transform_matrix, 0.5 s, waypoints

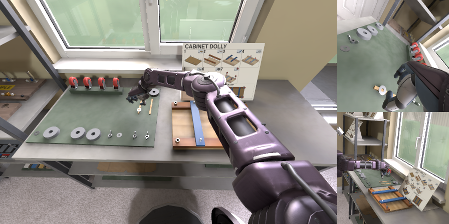R 634 7 60, -1 1 -100, 51 86 0, 22, tips 13 15 90, 14 64 91, 5 36 62, -8 34 55, -18 32 50. Base. Head -15 49. Camera 127 -22 556, 63 -17 -75, -26 -97 0
matrix: -0.862 0.506 -0.009 0.634 0.506 0.862 0.007 0.007 0.011 0.001 -1.000 0.060; gripper: 0.022; thumb: 0.013 0.015 0.090; index: 0.014 0.064 0.091; middle: 0.005 0.036 0.062; ring: -0.008 0.034 0.055; little: -0.018 0.032 0.050
base: 0.000 0.000 0.000
head: -0.261 0.854

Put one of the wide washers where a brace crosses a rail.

matrix: -0.901 0.433 -0.002 0.633 0.433 0.901 0.005 0.006 0.004 0.004 -1.000 0.014; index: 0.013 0.063 0.091; middle: 0.005 0.037 0.063; ring: -0.008 0.034 0.056
head: -0.259 0.854
